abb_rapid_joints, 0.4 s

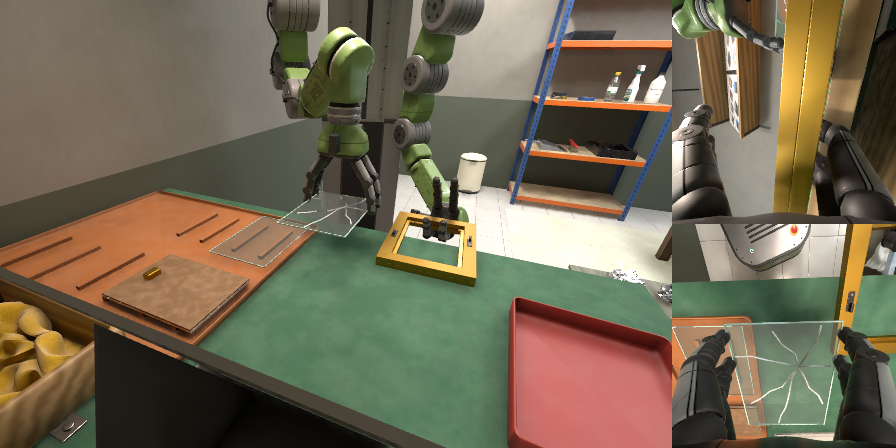R joints -22 -24 81 57 119 150 70, 442 -52 97, 1 0 -100, 34 94 1, 121, tips 18 -69 148, 18 69 148, -18 69 148, -18 -68 148. L joints 29 -25 4 76 -81 94 16, 404 154 40, 82 -43 38, 34 -17 -93, 73, tips 18 4 145, 18 -85 142, -18 -90 139, -18 2 144. Torso joints 707. Base. Camera 1046 -39 340, -89 -3 -45, -5 100 2
T_ROB_R: MoveAbsJ [-21.8,-23.7,80.8,56.7,118.6,149.6,70.3], vmax, fine, tool0;
T_ROB_R: g_MoveTo 121.1;
T_ROB_R: Set_thumb [18.4,-68.6,148.3];
T_ROB_R: Set_index [18.4,68.5,148.1];
T_ROB_R: Set_middle [-18.4,68.7,148.2];
T_ROB_R: Set_ring [-18.4,-68.3,148.4];
T_ROB_L: MoveAbsJ [29.1,-24.5,4.0,75.6,-80.7,94.0,15.7], vmax, fine, tool0;
T_ROB_L: g_MoveTo 73.4;
T_ROB_L: Set_thumb [18.4,4.5,145.0];
T_ROB_L: Set_index [18.4,-84.9,141.6];
T_ROB_L: Set_middle [-18.4,-90.1,139.0];
T_ROB_L: Set_ring [-18.4,2.1,144.3];
Set_torso [707.2];
Set_base [0.0,0.0,0.0];

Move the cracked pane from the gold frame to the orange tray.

T_ROB_R: MoveAbsJ [-6.6,-31.5,85.9,58.5,118.8,148.9,56.3], vmax, fine, tool0;
T_ROB_R: g_MoveTo 106.7;
T_ROB_R: Set_thumb [18.4,-45.0,152.4];
T_ROB_R: Set_index [18.4,30.4,152.2];
T_ROB_R: Set_middle [-18.4,31.7,152.2];
T_ROB_R: Set_ring [-18.4,-28.7,152.5];
T_ROB_L: MoveAbsJ [29.1,-24.6,4.0,75.6,-80.6,93.9,15.7], vmax, fine, tool0;
T_ROB_L: Set_thumb [18.4,4.4,145.0];
T_ROB_L: Set_index [18.4,-84.6,141.8];
T_ROB_L: Set_middle [-18.4,-90.6,139.6];
T_ROB_L: Set_ring [-18.4,1.8,144.1];
Set_base [0.0,-0.1,0.0];
